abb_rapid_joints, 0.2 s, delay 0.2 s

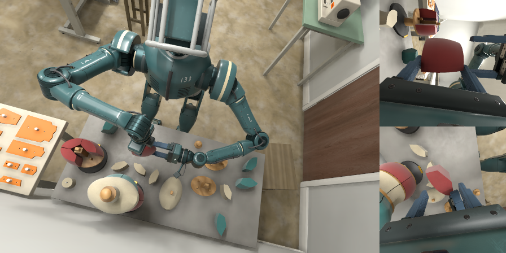R joints 114 21 -92 101 -67 92 -2, 393 -31 1047, 0 0 -100, -99 15 0, 68. L joints 49 51 -67 116 148 -30 -5, 380 0 977, 0 -100 -2, -18 -2 98, 86. Torso joints 340. Base. Camera 576 83 1835, -37 5 -93, -23 96 15
T_ROB_R: MoveAbsJ [113.9,21.2,-91.9,100.8,-67.0,92.3,-1.5], vmax, fine, tool0;
T_ROB_R: g_MoveTo 68.2;
T_ROB_L: MoveAbsJ [48.5,51.0,-66.7,116.3,148.0,-30.3,-5.1], vmax, fine, tool0;
T_ROB_L: g_MoveTo 86.0;
Set_torso [339.8];
Set_base [0.0,0.0,0.0];

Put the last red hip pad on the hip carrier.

T_ROB_R: MoveAbsJ [113.5,21.5,-92.1,101.3,-67.3,92.0,-1.6], vmax, fine, tool0;
T_ROB_L: MoveAbsJ [48.6,50.8,-66.7,116.2,148.0,-30.4,-5.0], vmax, fine, tool0;
T_ROB_L: g_MoveTo 76.3;
Set_base [-0.2,-0.1,0.0];
